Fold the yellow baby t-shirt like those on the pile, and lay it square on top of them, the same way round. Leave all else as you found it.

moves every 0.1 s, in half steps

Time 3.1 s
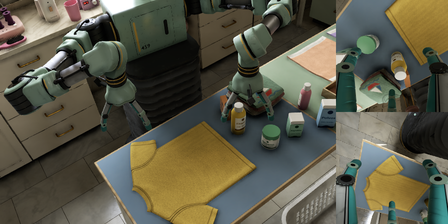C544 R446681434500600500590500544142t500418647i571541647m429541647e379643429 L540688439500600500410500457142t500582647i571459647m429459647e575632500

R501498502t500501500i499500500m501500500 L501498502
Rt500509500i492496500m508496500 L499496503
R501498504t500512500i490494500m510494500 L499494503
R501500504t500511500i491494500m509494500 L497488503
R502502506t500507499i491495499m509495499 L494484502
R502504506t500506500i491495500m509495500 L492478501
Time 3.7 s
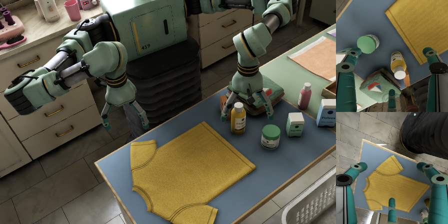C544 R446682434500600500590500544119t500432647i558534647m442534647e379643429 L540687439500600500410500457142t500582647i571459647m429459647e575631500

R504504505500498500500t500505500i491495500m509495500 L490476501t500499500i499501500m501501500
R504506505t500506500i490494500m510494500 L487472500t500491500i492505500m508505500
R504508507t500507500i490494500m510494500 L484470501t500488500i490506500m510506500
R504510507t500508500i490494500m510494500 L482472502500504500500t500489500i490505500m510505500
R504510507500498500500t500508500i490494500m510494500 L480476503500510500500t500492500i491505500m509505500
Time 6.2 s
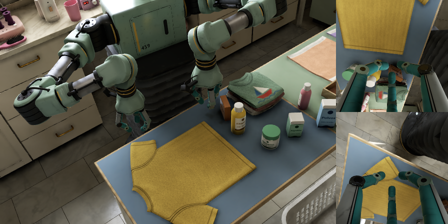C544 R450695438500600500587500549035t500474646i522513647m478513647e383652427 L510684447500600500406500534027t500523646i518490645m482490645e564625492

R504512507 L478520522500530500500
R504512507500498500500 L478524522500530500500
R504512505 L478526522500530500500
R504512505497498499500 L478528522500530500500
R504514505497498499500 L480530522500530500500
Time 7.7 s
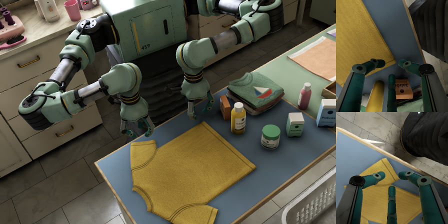C544 R451704439500600500585500553035t500474646i522513647m478513647e383658427 L501702455500600500442500581036t500526647i522487646m478487646e562635488

R501506504 L499518504
L499514504
R501504504 L501512504
hold
hold
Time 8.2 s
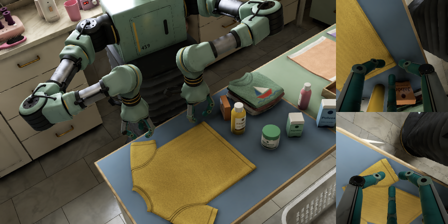C544 R451706440500600500585500553035t500474646i522513647m478513647e383659427 L501706455500600500444500583036t500526647i522487646m478487646e562637487

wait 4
R501494504 L501496504
hold
R502494506
L501496504
hold
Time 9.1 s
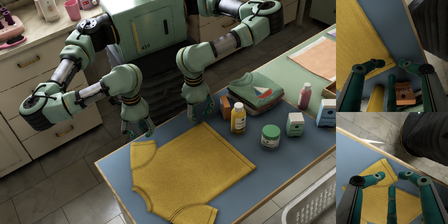C544 R451706440500600500585500553035t500474646i522513647m478513647e384659427 L501706455500600500444500583036t500526647i522487646m478487646e562637487

hold
R501500502 L499500504
R501504502 L499504504
R501510502 L499510504
R501514502 L499514503
R501516504 L501516502
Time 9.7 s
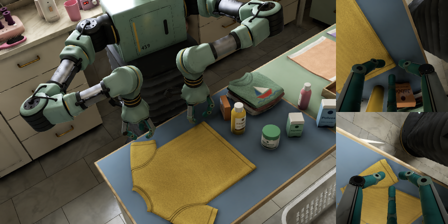C544 R451707440500600500585500553035t500474646i522513647m478513647e384660427 L500707456500600500444500583036t500526647i522487646m478487646e562638487

R501518504 L499518503
R501518504 L499518504
R503518503 L499520504
R503518503 L501520504
R503518503 L501520502
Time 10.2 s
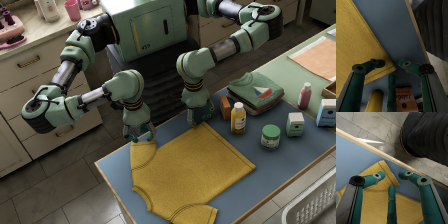C544 R452712440500600500585500553035t500474646i522513647m478513647e384662428 L500712456500600500444500583036t500526647i522487646m478487646e562641487

R503518501 L501518502
R501518502 L499518503
R501514502 L499514504
R501510504 L499512504
R501506504
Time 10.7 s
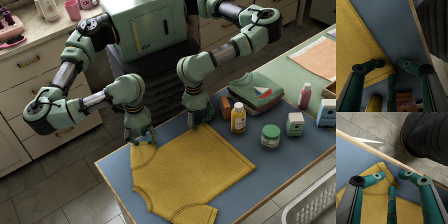C544 R452715440500600500585500553035t500474646i522513647m478513647e383665428 L500715456500600500444500583036t500526647i522487646m478487646e562643486

hold
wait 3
R501498502 L501498502
R501500502 L501500502
R501502502 L501502502
R501502502 L501504502
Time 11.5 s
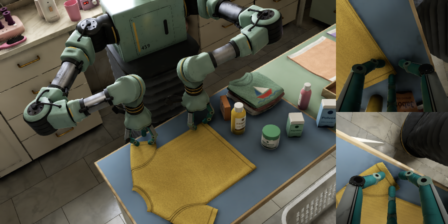C544 R452716440500600500585500553035t500474646i522513647m478513647e383665428 L500716456500600500444500583036t500526647i522487646m478487646e562644486

R501502502 L501504502
R501502502
L501500502
L501500502
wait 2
Rm499501500
hold
R501500502 L501500502
R501502502 L501502502
L501504502
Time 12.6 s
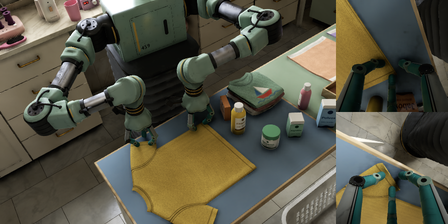C544 R452717440500600500585500553035t500474646i522513647m478513646e383666428 L500717456500600500444500583036t500526647i522487646m477487646e562645486

R501504504 Lm500500501
L501504502
R501504504500498500500t500500501
Li501500501
hold
Rm499500501
Lm500499501
R501504502t500504499i495497498m504498499 Lt500497499i497502499m504501499
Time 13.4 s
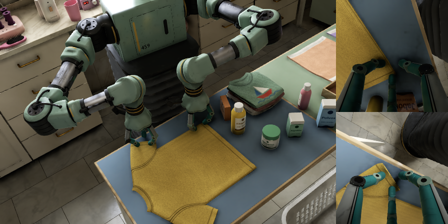C544 R452717440500600499585500553035t500474647i522513647m478513646e383666428 L500717455501600500444501583035t500526647i522488646m477487647e561644486

Rt500513495i484491493m515491493 L499504503t500490496i489506495m512506495
Rt500523489i472484484m527484484 L498504501t500498500i498501500m502501500
R501502502t500530482i466480472m535480472 L498502501t500490497i488507495m512507495
R501498502t500523486i474485478m526485478 L498500501t500501502i502499503m498499503
R501496502t500521488i478487482m523487482 L500500500t500500501i501499501m499499501
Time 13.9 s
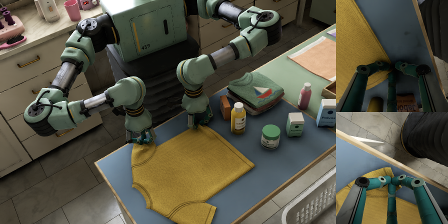C544 R452718440500600500584500554000t500489641i505503639m493504639e383666428 L500718455500600500444500583014t500517645i513493643m488493643e561645486

Rt500522486i477486480m524486480 L499498498t500493497i491505496m508505496
R502498499t500523485i475486478m526485479 L499500498t500480489i477513484m523513485
R502498499t500524484i474485477m526485477 L499500496t500479489i476514484m524513484
Rm527485477 Lt500478486i471515475m528515476
R500498500t500525483i474485476m527485476 L499498498t500479486m528514476
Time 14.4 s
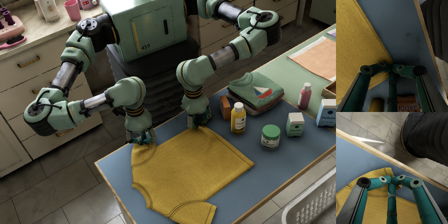C544 R452718440500600500584500554000t500490643i505503641m493504641e383666428 L499718454500600500444500583000t500508641i508498641m493498641e561645485

Ri473485475 L499498498
Lt500479485i471515474m528514475
Ri473484475 L499498498
Rm528484475
hold
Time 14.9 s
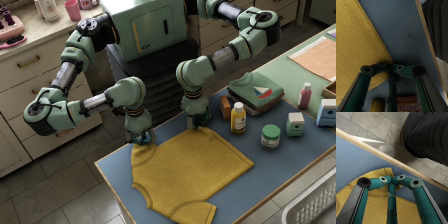C544 R452718439500600500584500554000t500490643i505503641m493504641e383666428 L499717453500600500444500583000t500508641i508498641m493498641e560645485

hold
Rt500526482i473484474
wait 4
R503494501 L501496502
R502488499 L500490500
R504482499 L502484499
R504476499m528484474 L504480499
R504474499 L504478499i470515474
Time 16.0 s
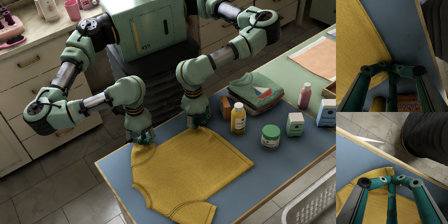C544 R452716439500600500584500554000t500490643i505503641m493504641e383665428 L499716453500600500444500583000t500508641i508498641m493498641e560644485

R504472499 L504476499
R505472496 L503476497
R505472496 L503476497
R503476497 L503480497t500478485
R504480499 L504482499
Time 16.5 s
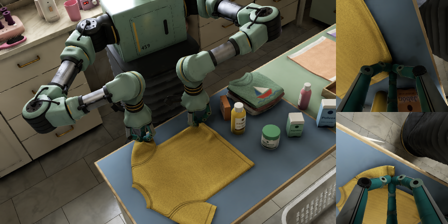C544 R453711438500600500584500553000t500490643i505503641m493503641e384662427 L500712452500600500444500583000t500508642i508498641m493498641e560641486

R503486501
Lm529514474
hold
Lm529515474
hold
Li470516473
R501496502 L501496502t500478484
R502492499500498500500 L503496501501500502500
R505486496501494502500 L504494501
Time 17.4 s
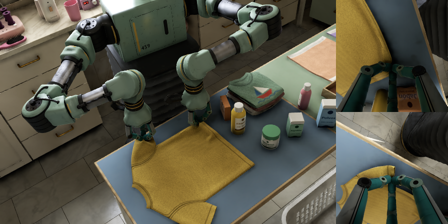C544 R453709437500600500584500554000t500490643i505503641m493503641e385661427 L500710452500600500444500583000t500508642i508498642m493498641e560640486

R508482493503490501500 L506492498503500503500
R511476490503486501500 L508490497506500504500
R512472485504484501500 L509488495508500506500
R515468480504480501500 L509488495508500506500
R518466477504478501500 L510488492509500508500
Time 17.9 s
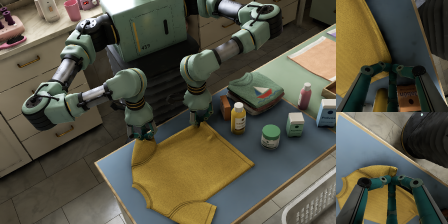C544 R455705435500600502579499561000t500490643i505503641m493503641e387657426 L501709451497600504444495583000t500507642i508498642m493498641e561640486

R519466475506476500500 L512488492511500507500
R522470472506476500500 L513490489511500507500
R523474469506474500500 L511490490511500507500
R525476466506474500500 L511492488511500507500
R525478466506474500500 L511492488511500509500
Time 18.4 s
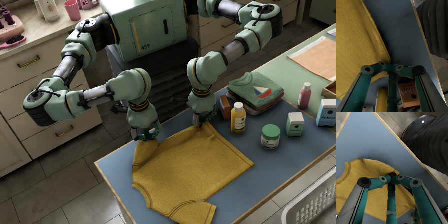C544 R459700429499600507567496574000t500490643i505503641m493503641e391652425 L503707448492599511444486582000t500507642i508499642m493498641e562640487

R526478464504474501500 L513494487511500509500
R527482461504474501500 L515494487511500509500
R527484461504474499500i473484474 L515494487511500507500
R529488461506474498500 L515496487511500507500
R527490461506474500500 L513496487511500507500i470514473
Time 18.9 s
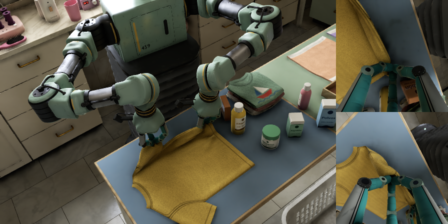C544 R464697421497599511553493585000t500490643i505503641m493503641e397647424 L506707445487597520445476580000t500508642i508499642m493498641e561641486

R529494461506474500500 L513498487511500507500
R527498461504474501500 L513500487511500507500
R529504461504474501500 L515502487511500507500
R527508461504474501500 L513504487511500507500
R529514461506474500500 L513506487511500509500
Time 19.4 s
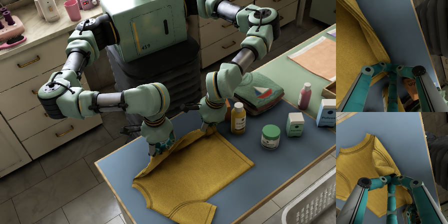C544 R470697412494599514537489592000t500490643i505503641m493502641e406644423 L508707442482595527447467578000t500508642i507499642m493498641e559642484

R528516463506474500500 L513508487509500509500
R526518464506474500500 L511508490511500509500
R525518468504472501500 L511508490511500507500
R523520469504472501500 L509508491511500507500
R522524472504474501500 L509508491511500507500t500477484
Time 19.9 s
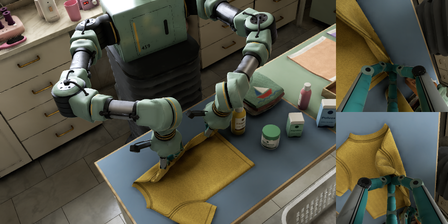C544 R475701405491598518519484597000t500490643i504503641m493502641e416643423 L511709440476591534449458575000t500508642i507499642m493499641e556644482

R521528474506474500500 L509510491511500507500
R520532477506474500500 L508512493511500507500
R516532478504476499500 L508512493509500508500
R515532480504478499500 L507512496509500508500
R512530485504480499500 L507510496508500506500t500477483
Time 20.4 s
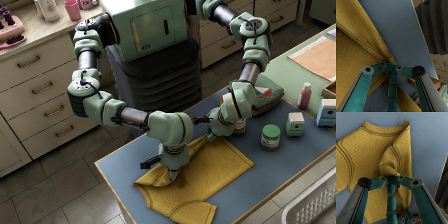C544 R479708399488597520502480598000t500490643i504503641m493502641e425646424 L512712438472587541451450572000t500507642i507499642m493498641e551647480

R511528488504482501500 L505508496508500504500
R508524493503486501500 L503508497505500503500
R504518494500490500500 L502506499505500503500
R504510499500492500500
L499500504
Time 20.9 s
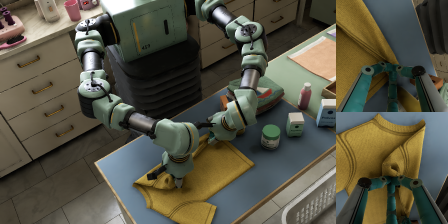C544 R481713397486597521492478597000t500490643i504503641m493502641e430648424 L513713437469584545452446569000t500507642i507499642m493498641e548649478

hold
Li470514473
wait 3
Lm530515474
R497498505 L500498506
hold
hold
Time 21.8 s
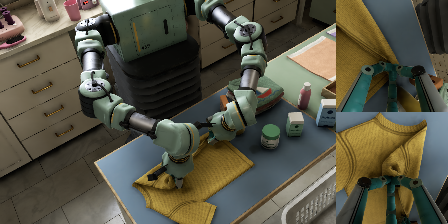C544 R481713397485597521491478597000t500490643i504503641m493502641e431648424 L513714437469584545453446569000t500507642i507499642m493498641e548650478

hold
R497496505 L497496505
R496496508 L498496507
R493494511 L497496509
R492494513 L497496509
R491494516 L497496509
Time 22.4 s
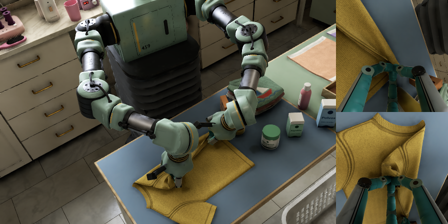C544 R480713398485597521491478597000t500490643i504503641m493501641e429648424 L513713437470584545453446569000t500507642i507499642m493498641e549649478

R491494518 L497496509
R491494518 L497496511
R491492516 L497496511
R491492516 L497496511
R491492516 L497496509
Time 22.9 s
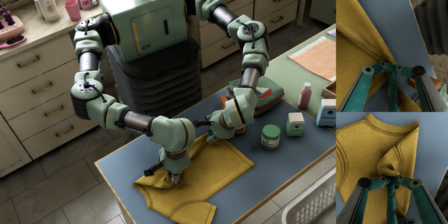C544 R478712401485597521491478597000t500490643i504503641m493501641e425648424 L512713439469584545453446569000t500507642i507499642m493498641e550649479

R492494515 L497498509
R494496513
L498498507
hold
hold
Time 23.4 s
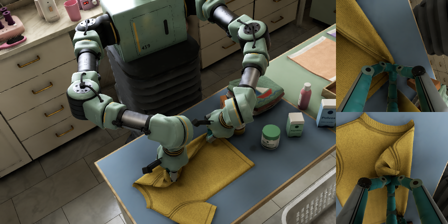C544 R477712402485597521491478597000t500490643i504503641m493501641e423647423 L512713439469584545453446569000t500507642i507499642m493498641e551649479

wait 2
R499492504
R498484507 L500496506
R495474510
R494468513 L498494507
R491462516 L498494507
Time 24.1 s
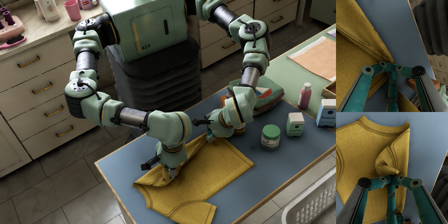C544 R476708403485597521491478597000t500490643i504503641m493501641e422646423 L512713440469584545452446569000t500507642i507499642m493498641e551649480

R489462518 L498492507
R488462521 L498492507
R486466522 L498492507
R485470524 L498494507
R483472525 L498494507
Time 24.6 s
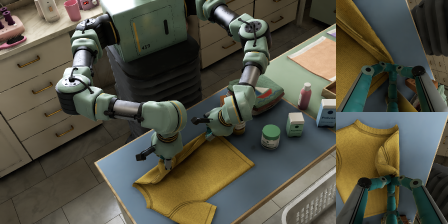C544 R474702407485597521491478597000t500490643i504503641m493501641e418642423 L511712440469584545453446569000t500507642i507499642m493498641e552648480

R484474528 L498494507
R483476531 L496494508
R481478532 L496494508
R477480533 L496494508
R478482535502500499500 L498492507
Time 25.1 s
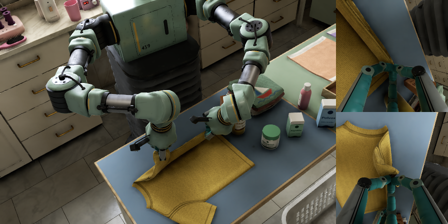C544 R470698413486597520491478597000t500490643i504503641m493502641e412639423 L510711441469584545453446569000t500507642i507499642m493498641e552648480

R478484535
R483488531 L500494506
R487492523
R496494512
R503496501
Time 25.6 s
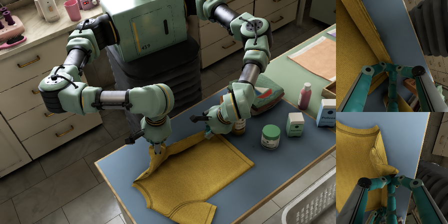C544 R467696417486597521491477597000t500490643i504504641m493502641e407639423 L510711441469584545453446569000t500507642i507499642m493498641e553648480

R509498491 L501498502
R513502483 L503500501
R515504480 L502500499
R516506480 L502502499
R516508480 L502502499
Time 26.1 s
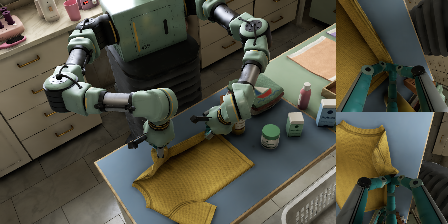C544 R469697413486597522491477597000t500490643i504504641m493502641e410639423 L511711441469584545453446569000t500507642i507499642m493498641e552648480

R516508480498500501500 L504502499
R516510480
R515512480 L504500501
R515514482 L503500501
R513516483 L504502499
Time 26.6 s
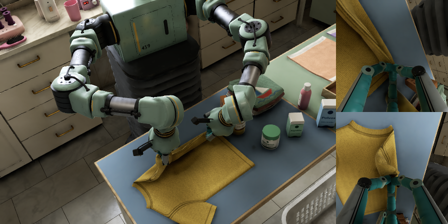C544 R473700409485597521492477597000t500490643i504504641m493502641e415640423 L511712440469584545453446569000t500507642i507499642m493498641e551648480

R513518483
R512518485 L502500499
R511516490 L503500501
R508512493
hold
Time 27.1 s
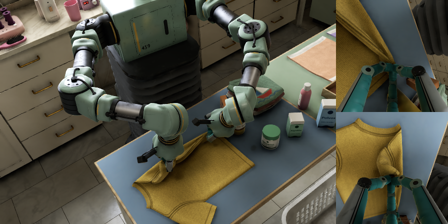C544 R475704406485597521491477597000t500490643i504504641m493502641e419642423 L512712439469584545453446569000t500507642i507499642m493498641e551649479

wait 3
Rt500523484i477485478m526488478 Lt500480486i473512477m527513478
Rt500509494i492494493m511496493 Lt500494495i488504492m512504492
Rt500491501i511505503m492507503 Lt500512503i507492503m492493503
Rt500484503i519509506m485511505 Lt500518504i515488505m485489505
Rt500483504i521511507m482512506 Lt500519505i517486505m483487506
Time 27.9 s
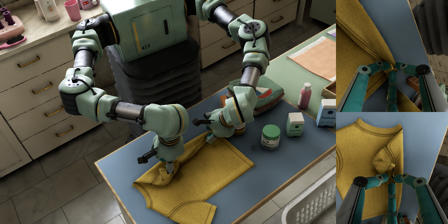C544 R475704405485597521491478597022t500479645i516509645m484509645e419642423 L512712439469584545453446569022t500521645i516491645m484491645e551649479

Rt500491502i512507503m489507503 Lt500510502i511492503m489493503
Ri504502501 Lt500503501i504497501m496497501
Rt500501500
R501498502m501500500 L501498502t500499500i500501500
R503498497i499500500 L502496499
R506500494 L504494494
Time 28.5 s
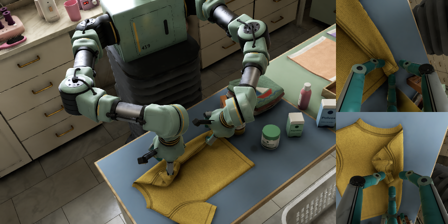C544 R475704405486597521491478597036t500474647i523513647m478513646e419642423 L512712439469584545452446569037t500526647i523487647m477486647e550649479

R511500488 L508492491
R513500483500502500500 L511490488497498499500m500501500
R516498480497504499500 L513488487497496497500
R516498478495506497500 L513484487493490492500
R516498480490510495500 L513482487490486489500
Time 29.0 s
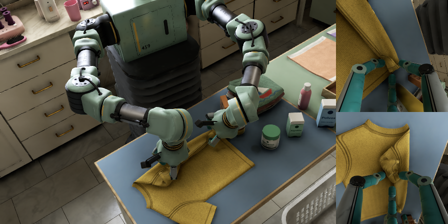C544 R478704401487597520493479598036t500474647i522513647m478513646e424642424 L514711436470586542449448569036t500526647i523487647m477487647e549647478

R515496480487512494500 L511480488489484485500
R515492480487514494500 L511480488486482484500
R515490480487514494500 L509480491487482481500
R515486480487514494500 L509478491485482482500
R513482483487514494500 L509476491485482482500
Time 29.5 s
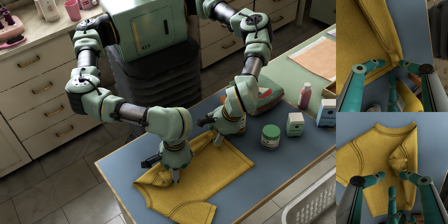C544 R481703396492599513502487599036t500474647i522513647m478513646e424643424 L517707432476592531436461566036t500526647i523487647m477487647e552643481

R513478483487514494500 L509474491485482482500
R512474485487514494500 L508472491485480482500
R514474485487514494500e505500503 L508472491485480482500
R512472485487514494500e506502500 L506472494486482484500
R510470486487512494500 L506472494489484485500
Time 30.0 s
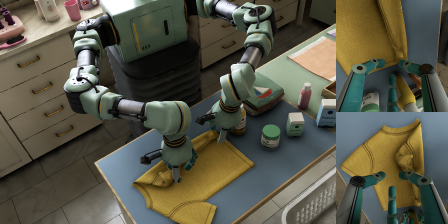C544 R484699392498600505511495599036t500474647i522513647m478513646e423642424 L518702430485597519423476560036t500526647i523487647m477487647e555638483

R509472489490510495500 L505474496489486487500
R506478494491508497500 L503480497492488488500
R505484496 L502486499
hold
R501494502497502499500
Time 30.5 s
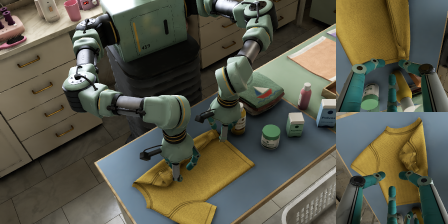C544 R485695390500600500516500599036t500474647i522513647m478513646e423641424 L519699428490598514418484555036t500526647i523487647m477487647e556634484

hold
hold
hold
R498496507 L496498506
R493498511503500501500 L490498508
